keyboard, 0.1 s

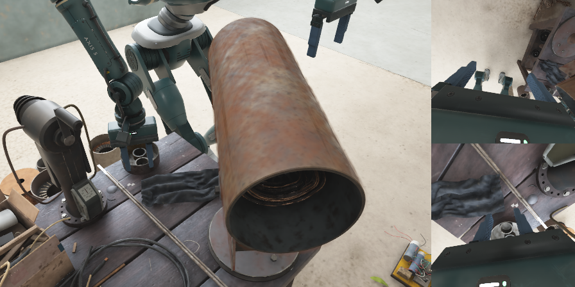R -185 595 603, 3 99 -12, -97 0 -25, 46. L 278 344 775, 0 100 0, -73 0 -69, 110. Camera 668, 1 66 76, 100 -2 0

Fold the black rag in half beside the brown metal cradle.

R> d2 s9 i2 e1
